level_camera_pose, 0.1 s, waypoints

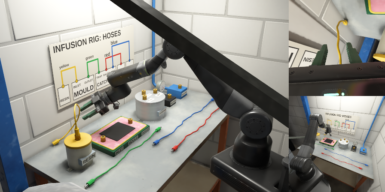R -303 634 1231, -85 50 -15, 40 44 -80, 45. Base. Camera 782, 0 40 92, 100 1 0
R424658558415550485540544420045 B500500500

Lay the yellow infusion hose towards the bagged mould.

R422660557415551484540543419045
